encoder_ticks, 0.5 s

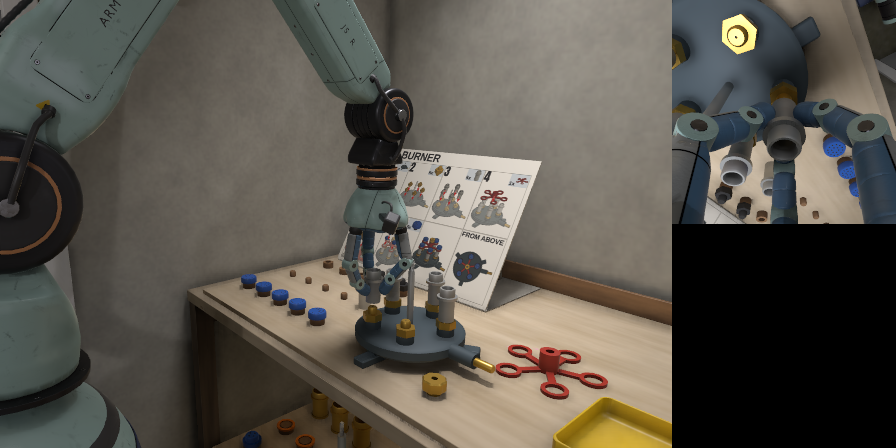R joints 2 20 112 0 40 -121, 428 -14 113, -1 0 -100, -48 88 1, 17, tips 0 -16 146, 14 8 146, -14 8 146. Torso joints 255. Camera -91 -538 379, 63 74 -23, 76 -65 0
2069,2274,3323,2053,2502,676,17,0,-16,146,14,8,146,-14,8,146,255

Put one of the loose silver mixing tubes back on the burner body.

2066,2281,3321,2051,2496,680,2,0,-5,142,2,0,139,-1,1,140,255
